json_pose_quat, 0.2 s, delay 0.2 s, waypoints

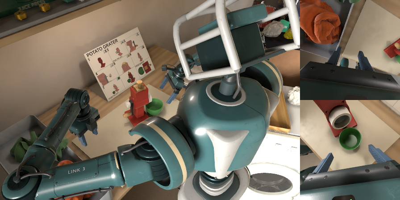R 444 -196 948, 21 44 -87, 91 -42 0, 110. L 384 270 1034, 0 0 -100, 34 -94 0, 52. Base. Camera -185 440 1753, 55 -47 -69, -65 -76 0
{"right": {"position": [0.444, -0.196, 0.948], "rotation": [0.133, -0.816, -0.520, -0.212], "gripper": 0.110}, "left": {"position": [0.384, 0.270, 1.034], "rotation": [0.001, 0.985, 0.171, -0.003], "gripper": 0.052}, "base": [0.000, 0.000, 0.000]}

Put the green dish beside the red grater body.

{"right": {"position": [0.439, -0.203, 0.955], "rotation": [0.130, -0.814, -0.525, -0.210]}, "left": {"rotation": [0.002, 0.985, 0.170, -0.001]}, "base": [0.000, 0.000, 0.001]}
